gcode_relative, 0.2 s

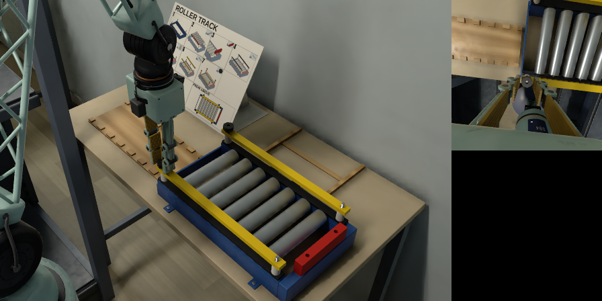R 491 116 139, 0 0 -100, -1 -100 0, 38. Camera -42 -694 990, 52 55 -65, 73 -68 0

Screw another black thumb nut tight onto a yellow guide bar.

G91 G1 X0.0 Y0.0 Z0.0 A0.0 B0.0 C17.3 S38.2
